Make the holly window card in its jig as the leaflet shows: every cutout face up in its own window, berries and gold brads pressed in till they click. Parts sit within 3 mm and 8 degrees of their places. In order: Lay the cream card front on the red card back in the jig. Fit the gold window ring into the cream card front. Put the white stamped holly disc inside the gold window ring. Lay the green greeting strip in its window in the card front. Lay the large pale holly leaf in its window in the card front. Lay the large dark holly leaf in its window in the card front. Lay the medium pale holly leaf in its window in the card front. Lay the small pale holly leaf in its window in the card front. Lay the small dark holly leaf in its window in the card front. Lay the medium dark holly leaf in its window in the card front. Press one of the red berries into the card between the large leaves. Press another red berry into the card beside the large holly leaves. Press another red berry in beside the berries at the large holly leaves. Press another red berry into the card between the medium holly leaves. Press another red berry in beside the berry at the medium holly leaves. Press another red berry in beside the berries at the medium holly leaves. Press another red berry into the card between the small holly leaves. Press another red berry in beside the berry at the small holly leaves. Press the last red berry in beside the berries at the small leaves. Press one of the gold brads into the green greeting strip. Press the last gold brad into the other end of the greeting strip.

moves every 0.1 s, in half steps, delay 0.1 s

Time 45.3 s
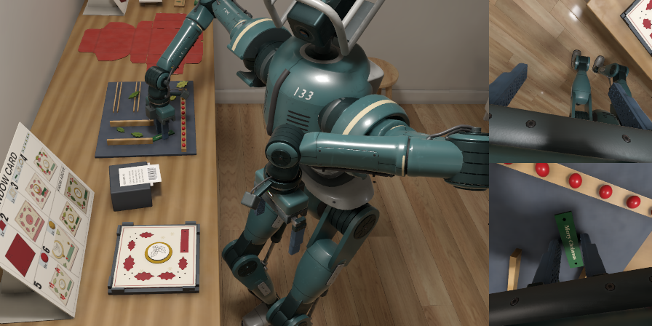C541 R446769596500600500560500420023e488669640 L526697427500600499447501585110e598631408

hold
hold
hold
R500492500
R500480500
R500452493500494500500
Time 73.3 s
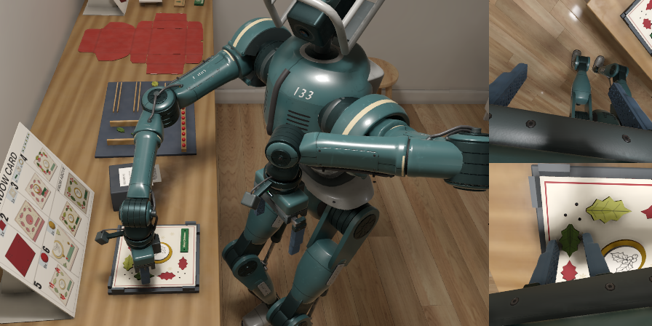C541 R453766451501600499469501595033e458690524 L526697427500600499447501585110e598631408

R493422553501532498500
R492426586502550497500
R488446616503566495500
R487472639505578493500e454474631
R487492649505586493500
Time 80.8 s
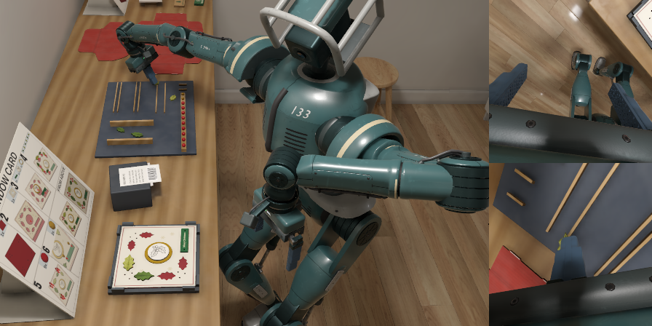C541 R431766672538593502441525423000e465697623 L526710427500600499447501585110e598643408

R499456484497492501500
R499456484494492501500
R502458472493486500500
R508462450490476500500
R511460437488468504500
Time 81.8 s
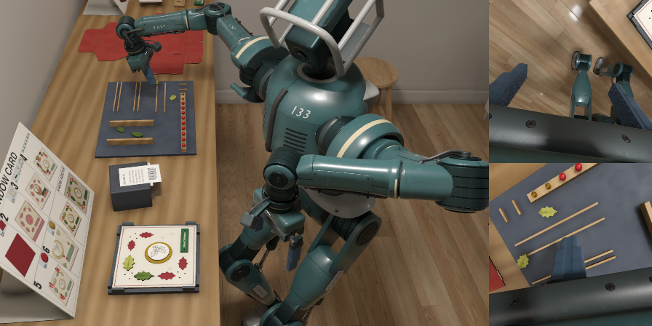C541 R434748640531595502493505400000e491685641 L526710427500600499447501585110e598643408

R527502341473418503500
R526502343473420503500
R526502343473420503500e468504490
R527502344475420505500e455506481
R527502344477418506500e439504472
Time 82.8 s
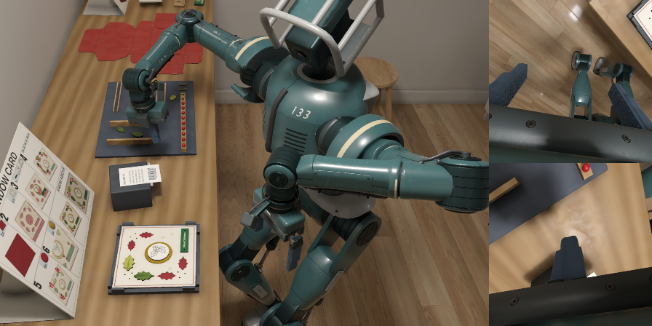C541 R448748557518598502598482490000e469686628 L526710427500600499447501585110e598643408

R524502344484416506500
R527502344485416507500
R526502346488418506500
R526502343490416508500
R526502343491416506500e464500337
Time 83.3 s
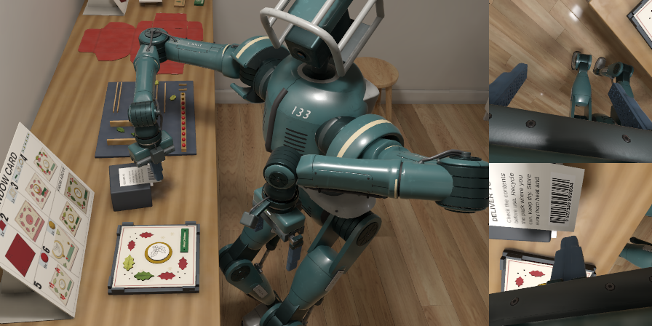C541 R455748512510599501572492569000e443686586 L526710427500600499447501585110e598643408

R527504344491418506500e483500341
R526502346493418507500e501502343
R526506346493416507500e518504343 L500500500
R525514347495418507500e534504348
R521524359495424507500
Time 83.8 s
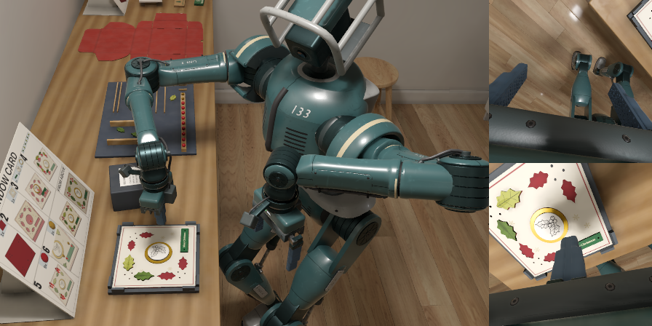C541 R462749475504600500512500599000e443686553 L526710427500600499447501585110e598643408

R518540386497440505500
R513554417498456503500
R510558451498472503500
R503552475499486502500
R500544493
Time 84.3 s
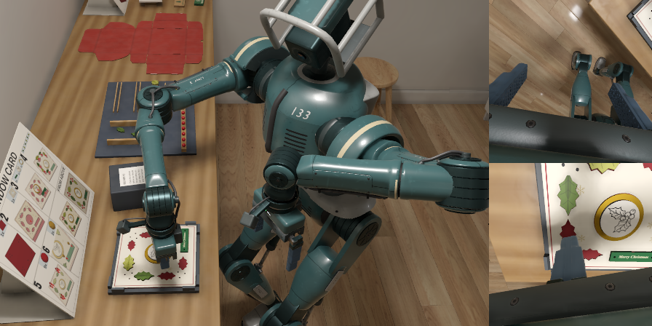C541 R466760452501600499469501595000e454692527 L526710427500600499447501585110e598644408

R498532499
R500518500
R500508500
hold
hold
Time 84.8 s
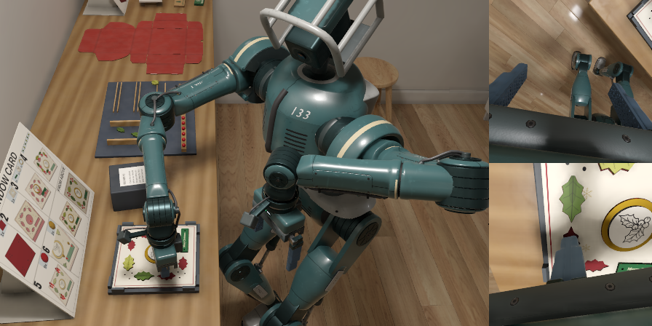C541 R466766451501600499468501595000e455695525 L526710427500600499447501585110e598644408

R502492501500500500540
R501478506500500500540
R495450521500504500540
R492430543500508500536
R487428576500512500500
R483446605500516500500
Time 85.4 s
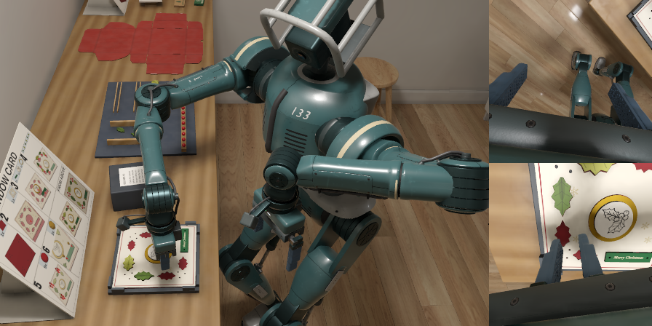C541 R465754458500600499472501596032e449688535 L526710427500600499447501585110e598644408

R476468629501522498500
R476488644501524498500
R476500651501524498500
R475502653501524498500
R475502653503526499500
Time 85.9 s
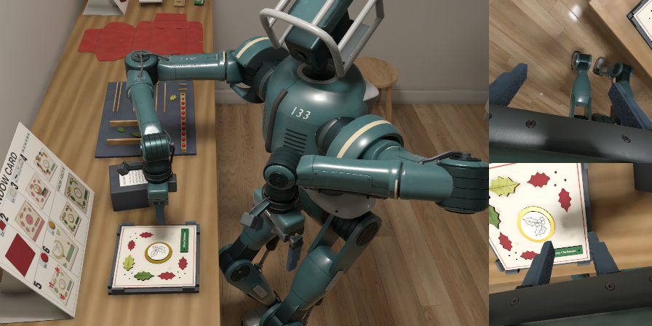C541 R459749490500600498489502599045e441685564 L526710427500600499447501585110e598644408

R476502656503526499500
R477502654501526498500e547496661
R477502654501524498500e566496657
R477500654501524498500e587498649
R477502654501526498500
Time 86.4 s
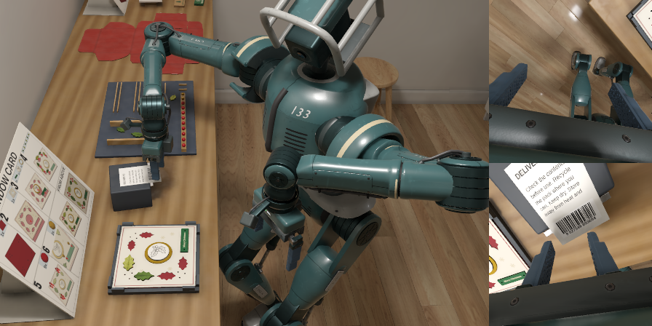C541 R452748530500600499512501599045e451684606 L526709427500600499447501585110e598643408

R477502654501526498500
R475502653503524499500
R475502653503524499500
R477502654501526498500e624506563
R476502656500526500500e615508548
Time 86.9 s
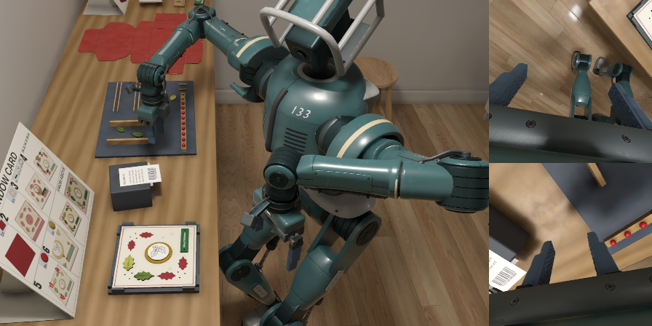C541 R445748575500600499537501593045e489685640 L526710427500600499447501585110e598643408

R476502651500524500500e595506531
R476500651503524499500e580504521
R478500652503524499500e560504512
R477502654502526501500e546502507
R477502654502526501500e527500504
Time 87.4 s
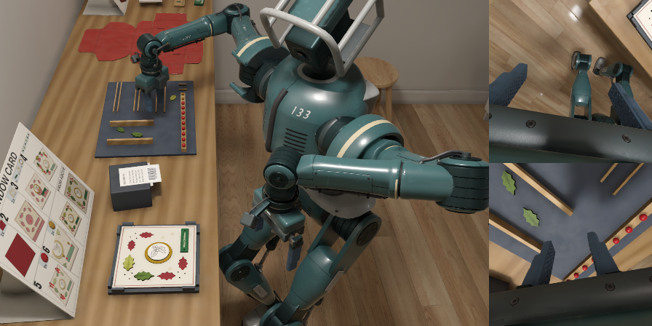C541 R439748612501600499555500583045e506687645 L526709427500600499447501585110e598643408

R477500654502524501500e509500501
R477502654502524501500e496500499
R477510649502524501500e478500497
R478520638503522499500e458504493
R483526612503518499500e457506492
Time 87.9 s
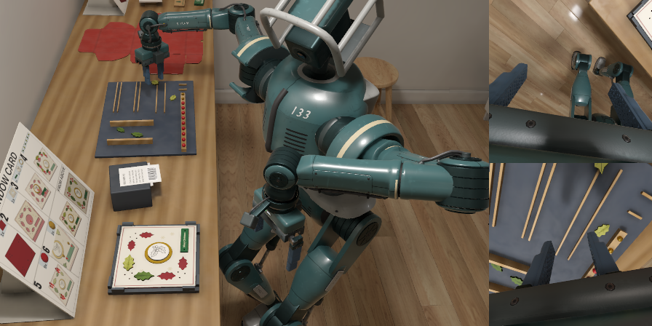C541 R433749652500600499573501569045e508687645 L526710427500600499447501585110e598644408

R486526587503514502500
R491520552503508502500
R492510526
R496504509
hold
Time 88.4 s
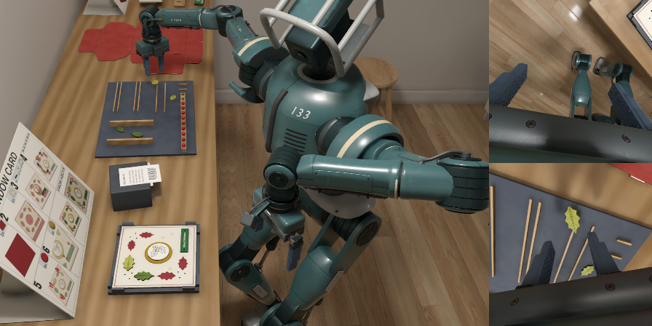C541 R430755672500600500579500561045e499688643 L526710427500600499447501585110e598644408

hold
B499498500
B495493500
B492488500
B492487500
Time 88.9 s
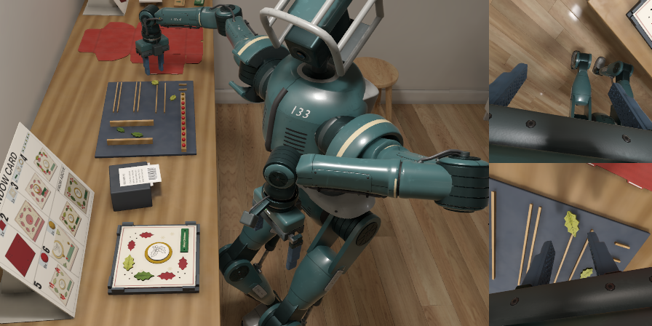C541 R430754675500600501579500561045e499688646 L526710430500600499447501585110e598644411

hold
hold
hold
hold
hold
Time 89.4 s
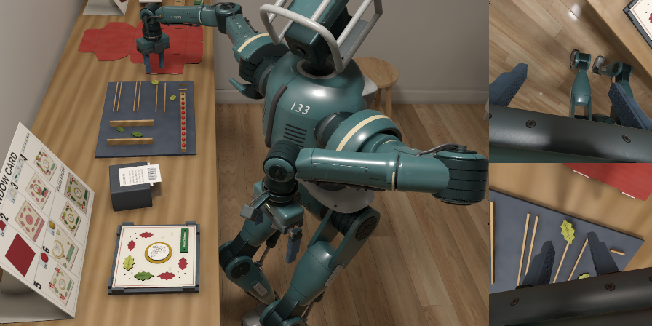C541 R430754677500600501579500561045e499688649 L526710432500600499447501585110e598644413

hold
hold
R500500500500500500485
hold
R500500500
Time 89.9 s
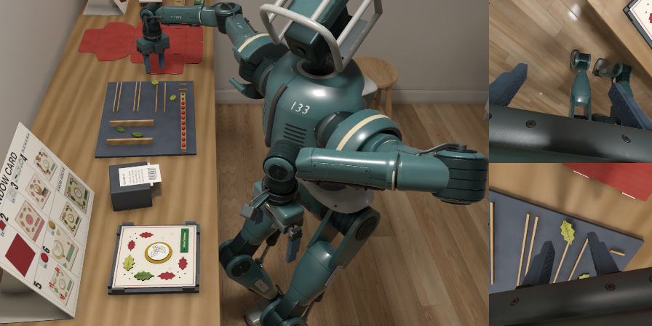C541 R430755677500600500579500561041e499688648 L526710432500600499447501585110e598644413

hold
hold
R500498500500504500500
R500498500501510498500
R500500500501524496500
R498500499502542494500
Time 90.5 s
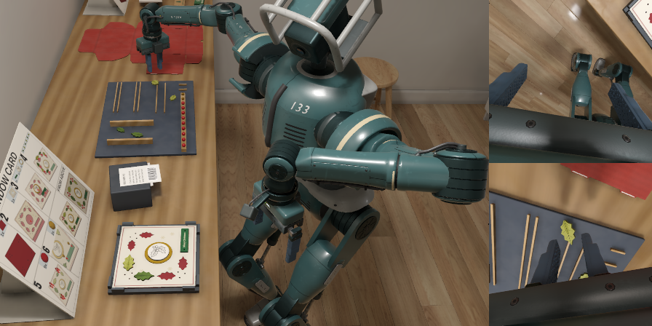C541 R430754677500600501581500558030e499688648 L526710432500600499447501585110e598644413

R498500499503562492500
R497500498504580491500
R498500496508588488500e475500490
R498498496511592488500
R497498498512594489500
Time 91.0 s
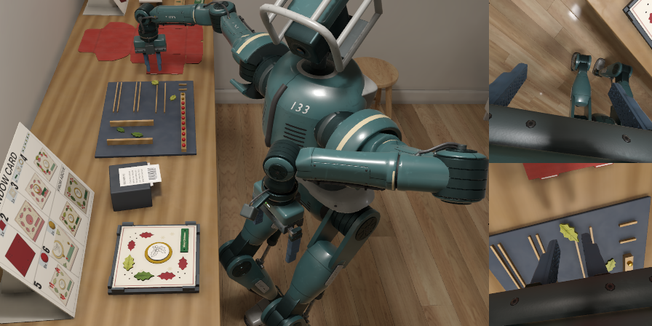C541 R430754677508600502600492502030e494687647 L526710432500600499447501585110e598643413

R498500499514596490500
R498500499517594490500
R498500496517594490500e471504485
R498500496521592490500
R497500498524592490500
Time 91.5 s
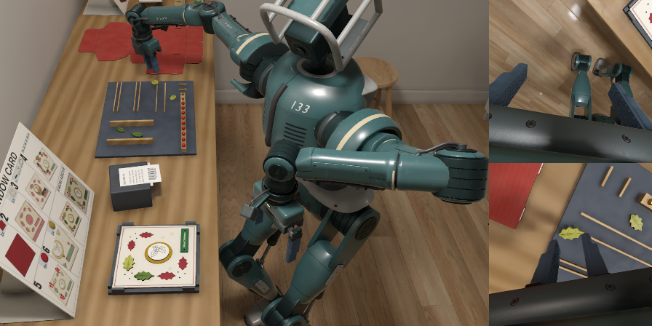C541 R429754676520598503564490424030e486686644 L526710432500600499447501585110e598643413

R498500499526592491500
R498500496526590491500
R498498496527588492500
R497502498529582493500
R498512499526568494500
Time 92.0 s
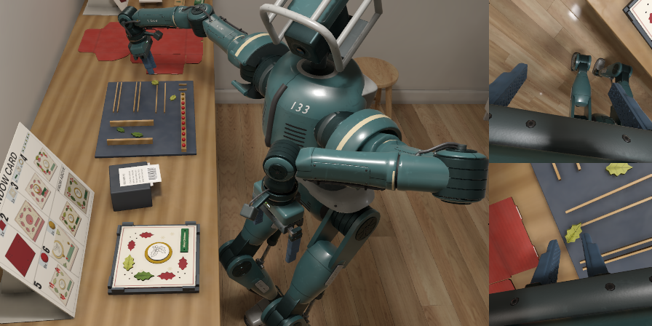C541 R429754675531595505486509401030e478686639 L526710432500600499447501585110e598644413

R498524499521552495500
R497528501511530498500
R499528502506514499500
R500520500503506499500
R500512500
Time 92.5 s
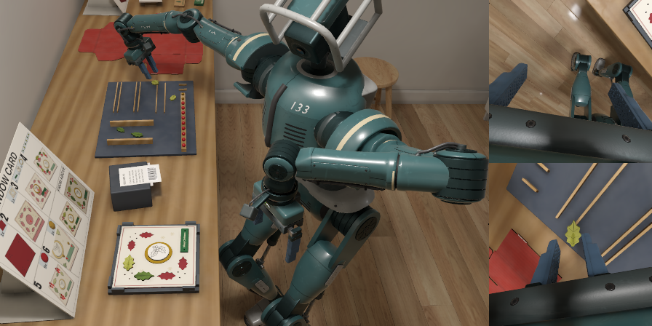C541 R429760675536593506449525418030e470689634 L526710432500600499447501585110e598644413

R500504500
hold
hold
hold
R500504500496500502508
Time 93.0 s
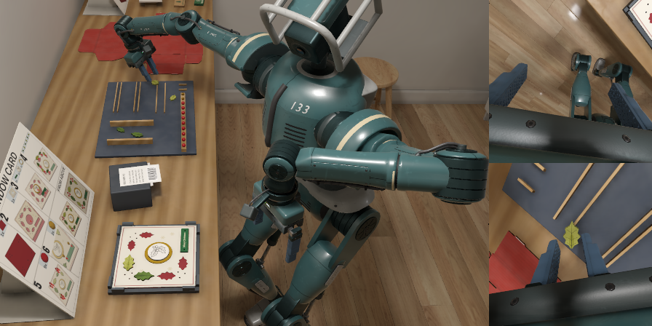C541 R429762675536593506448525419030e470689633 L526710432500600499447501585110e598644413

R502508501494500505500
R504514501
R507518500497500501500
R506518499
R504514501
